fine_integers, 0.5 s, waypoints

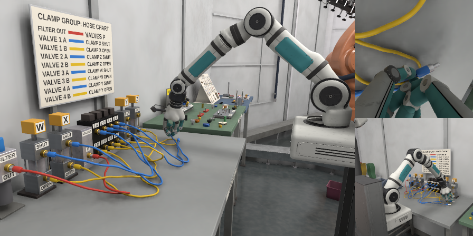R 704 -54 41, 25 -18 -95, -44 -90 5, 15, tips 0 -9 146, -20 6 93, 17 23 146, -5 8 147, 13 4 124. Base. Camera 160 1069 393, 40 -89 -22, -91 -41 1
70434,-5395,4099,29160,-6571,4389,1511,0,-874,14623,-2004,628,9316,1671,2338,14637,-456,797,14658,1256,391,12365,0,0,0

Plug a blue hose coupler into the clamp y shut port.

70582,-5374,3294,29111,-6756,4370,25,0,-574,14512,-2001,673,9393,1619,2240,14609,-415,616,14545,1299,456,12217,8,18,0
